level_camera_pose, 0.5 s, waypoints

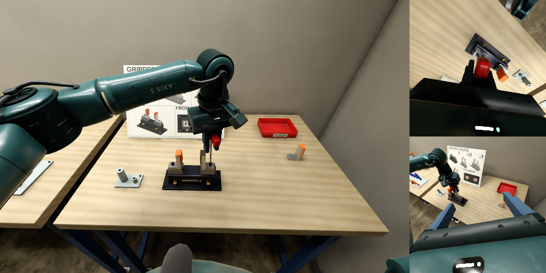R 304 87 191, -46 45 76, 82 -10 56, 110. L 18 310 339, 0 100 1, -93 0 -36, 17. Base. Head -8 39. Camera 469, 0 63 78, 100 0 0
R576522298454545576582490556110 L505578335500600501407500464017 B500500500 E500500

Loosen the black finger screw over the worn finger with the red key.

L505579335499600501462500407000 E499499
